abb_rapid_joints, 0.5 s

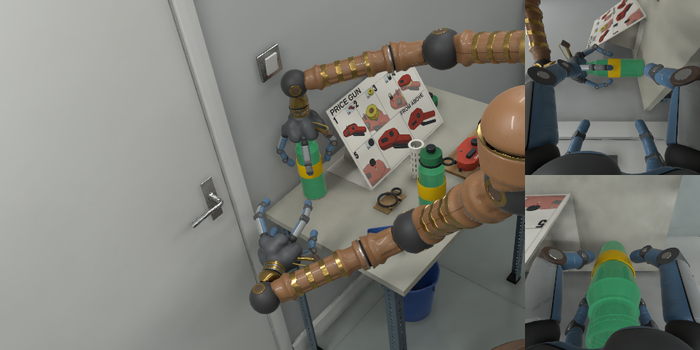R joints 7 75 -85 49 75 -84 0, 854 -9 143, 0 0 -100, 75 66 0, 92, tips 0 -56 179, 56 0 179, 0 56 179, -56 0 179. L joints -24 39 87 73 45 -116 -58, 745 218 127, 45 -89 0, -63 -32 -71, 149, tips 0 85 179, 85 0 179, 0 -84 178, -85 0 179. Torso joints 437. Base. Camera -222 1047 1363, 60 -48 -64, -73 -66 -19
T_ROB_R: MoveAbsJ [7.0,75.2,-84.9,48.7,75.4,-83.7,0.3], vmax, fine, tool0;
T_ROB_R: g_MoveTo 91.8;
T_ROB_R: Set_thumb [0.0,-55.8,178.9];
T_ROB_R: Set_index [55.8,-0.1,179.0];
T_ROB_R: Set_middle [0.0,55.6,178.8];
T_ROB_R: Set_ring [-55.7,0.0,178.9];
T_ROB_L: MoveAbsJ [-23.5,38.7,87.3,72.6,44.6,-116.1,-58.3], vmax, fine, tool0;
T_ROB_L: g_MoveTo 149.0;
T_ROB_L: Set_thumb [0.0,84.7,179.1];
T_ROB_L: Set_index [84.9,0.0,178.8];
T_ROB_L: Set_middle [0.0,-83.9,178.5];
T_ROB_L: Set_ring [-84.9,0.0,178.9];
Set_torso [437.1];
Set_base [0.0,0.0,0.0];

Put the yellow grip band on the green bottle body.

T_ROB_R: MoveAbsJ [8.6,79.9,-83.4,53.0,77.8,-88.9,2.3], vmax, fine, tool0;
T_ROB_R: g_MoveTo 93.1;
T_ROB_R: Set_thumb [0.0,-56.8,178.9];
T_ROB_R: Set_index [56.0,-0.1,178.9];
T_ROB_R: Set_middle [0.0,55.8,178.7];
T_ROB_R: Set_ring [-55.8,0.0,178.8];
T_ROB_L: MoveAbsJ [-23.7,38.8,87.4,73.0,44.7,-116.3,-58.1], vmax, fine, tool0;
T_ROB_L: g_MoveTo 149.1;
T_ROB_L: Set_thumb [0.0,85.0,178.4];
T_ROB_L: Set_index [84.9,0.0,178.4];
T_ROB_L: Set_middle [0.0,-84.3,178.4];
T_ROB_L: Set_ring [-84.7,0.0,178.6];
Set_torso [434.8];
